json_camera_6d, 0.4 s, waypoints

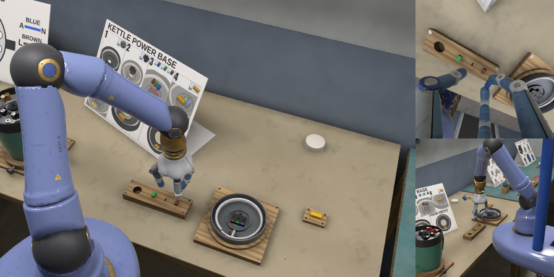R -82 131 1259, -1 67 74, 93 28 -24, 36, tips 0 -45 147, 14 8 147, -14 9 147. Base. Camera 1117, 1 -67 -74
{"arm": {"position": [-0.082, 0.131, 1.259], "rotation": [0.366, -0.689, 0.626, 0.930, 0.278, -0.239], "gripper": 0.036, "thumb": [0.000, -0.045, 0.147], "index": [0.014, 0.008, 0.147], "middle": [-0.014, 0.009, 0.147]}, "base": [0.000, 0.000, 0.000]}

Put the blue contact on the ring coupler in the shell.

{"arm": {"position": [0.060, 0.168, 1.226], "rotation": [0.367, -0.689, 0.625, 0.930, 0.277, -0.241], "gripper": 0.021, "thumb": [0.000, -0.045, 0.147], "index": [0.011, 0.008, 0.146], "middle": [-0.010, 0.008, 0.146]}, "base": [0.000, 0.000, 0.000]}
